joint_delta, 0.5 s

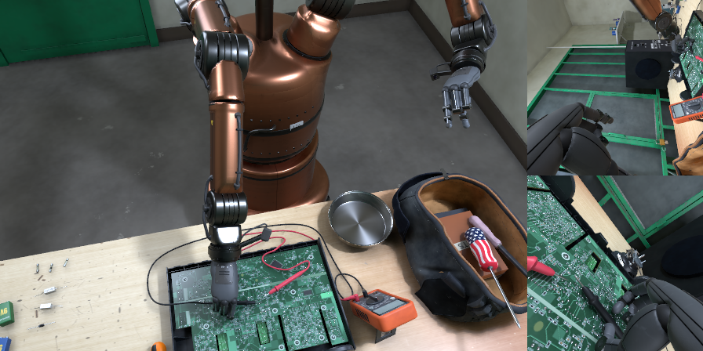R joints -11 72 -36 62 -7 5 21, 724 -234 27, 15 -9 -98, 97 -20 17, 8, tips 14 25 90, 15 54 92, 5 37 62, -8 34 56. L joints -12 21 -44 113 -75 -61 3, 553 266 286, 79 -7 -61, -35 77 -54, 61, tips 12 10 103, 13 -89 104, 6 -37 62, -8 -34 55. Torso joints 45. Camera 1043 -228 895, -59 12 -80, 21 98 0

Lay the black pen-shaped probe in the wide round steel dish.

R500502499499500499501494t501500501i501490500m500500500r500500500 L500500500499500500500500t500500500i500500500m500500500r500500500
